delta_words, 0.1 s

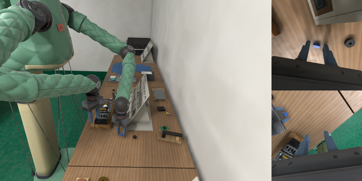R -209 561 823, 0 100 0, -54 0 -84, 40. L -69 726 910, 0 100 0, 85 1 -53, 36. Base. Camera 745, 1 42 91, 100 -3 0

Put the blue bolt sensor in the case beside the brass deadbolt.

L left 1 down 2 near 1 tipaway 0 B500500500
